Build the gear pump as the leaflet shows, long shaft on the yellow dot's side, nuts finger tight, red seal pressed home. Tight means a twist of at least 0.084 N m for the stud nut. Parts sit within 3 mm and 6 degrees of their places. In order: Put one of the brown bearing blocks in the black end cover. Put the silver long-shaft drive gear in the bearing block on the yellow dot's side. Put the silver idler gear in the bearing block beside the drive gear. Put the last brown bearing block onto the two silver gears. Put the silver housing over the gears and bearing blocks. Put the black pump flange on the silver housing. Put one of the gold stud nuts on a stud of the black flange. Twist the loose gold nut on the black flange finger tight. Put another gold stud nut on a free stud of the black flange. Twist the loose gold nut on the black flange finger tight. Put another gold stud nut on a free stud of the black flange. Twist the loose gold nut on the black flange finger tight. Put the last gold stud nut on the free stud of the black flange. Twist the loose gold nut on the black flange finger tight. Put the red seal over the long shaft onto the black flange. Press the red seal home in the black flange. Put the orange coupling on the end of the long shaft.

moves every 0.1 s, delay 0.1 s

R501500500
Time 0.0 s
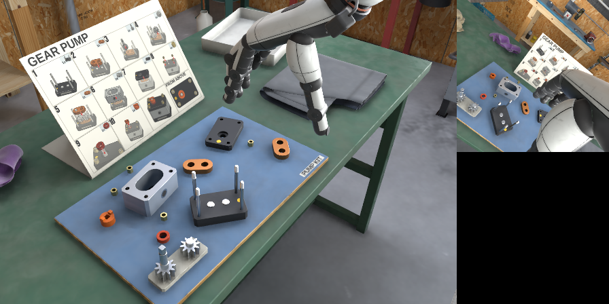C540 R519595396501600497418502558136t521485675i530648677m506649678r482650673l460647646e628527316

B502504500
B508515500
B516529500
B522541500
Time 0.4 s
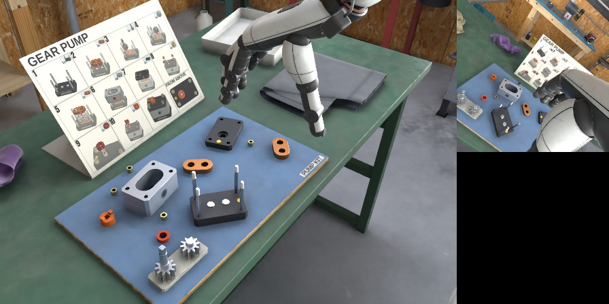C540 R511594391500600497418502558136t521485675i530648677m506649678r482650673l460647646e622527312

R497500499 B524547500
B524546500
B521540500
B516530500
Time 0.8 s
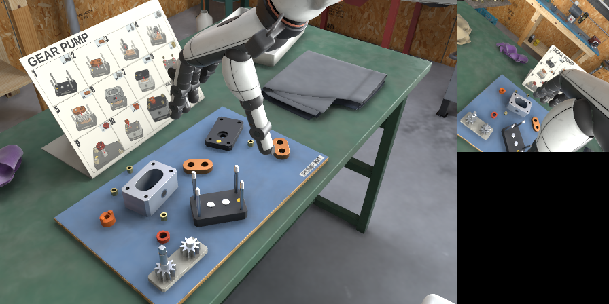C540 R491595381501600497418502558136t521485675i530648677m506649678r482650673l460647646e603527303

B509516500
hold
hold
hold
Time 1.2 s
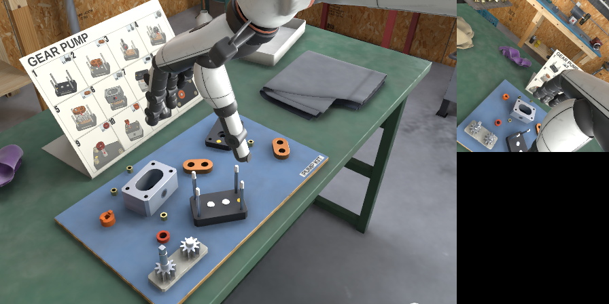C540 R489595381501600497418502558136t521485675i530648677m506649678r482650673l460647646e598527301

hold
hold
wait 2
Ri499500500m500497500
Ri497500500m500473498r500485502l500497502
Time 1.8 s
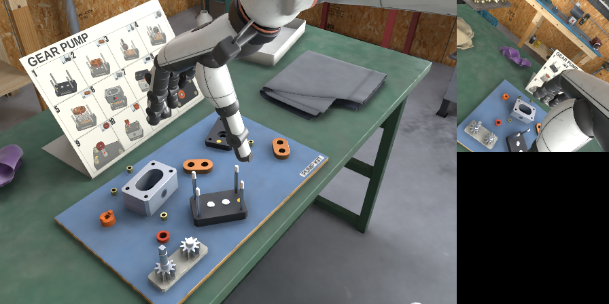C540 R489595380501600497418502558136t521485675i530648677m506649678r482650673l460647646e599527301

Ri494500500m501438479r501441491l502469509
Ri493500499m502425446r502417458l509424494
Rm502449441r503434425l510416453
Rm502481460r501474440l505453435
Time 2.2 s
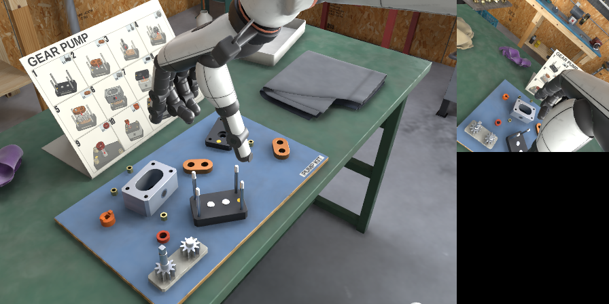C540 R489595380501600497418502558102t521484675i523645677m507571636r484570643l467583648e599527300

Rm501496486r501495474l502489452
Rm501499491r501500497l500500485
Ri500501500r501500495l501500494
R500504505t500506501i500496500
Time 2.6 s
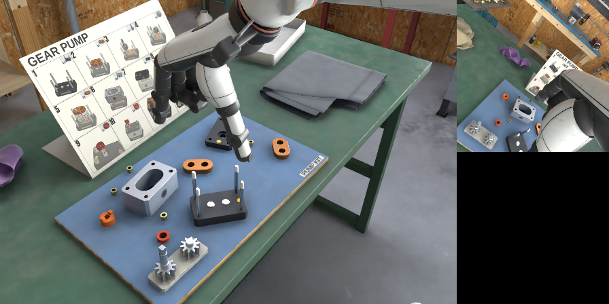C540 R489595380501600497418502558097t521484675i522643678m509562608r486557599l469554588e599527301

R500510512500501500500t500511501i500490500
R498519520502504499500t500514501i500488500
R497525525504508498500t500513500i500489500
R496530529505512496500t500512500i500488500
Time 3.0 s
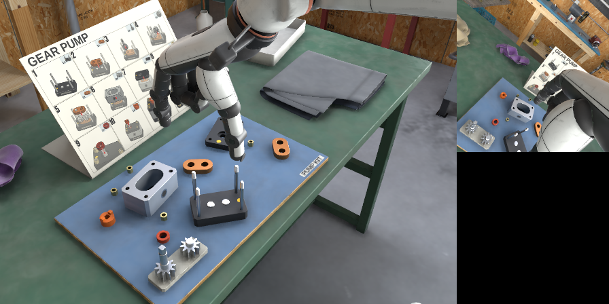C540 R488600387502600499421502561077t522498677i522631678m509562606r486557595l470555585e594526304

R496531531506515495500t500512500i500488500
R495530532507516494500t500512500i500489500
R494529532508516494500t500511500i500488500
R494529532508516493500t500510500i500488500
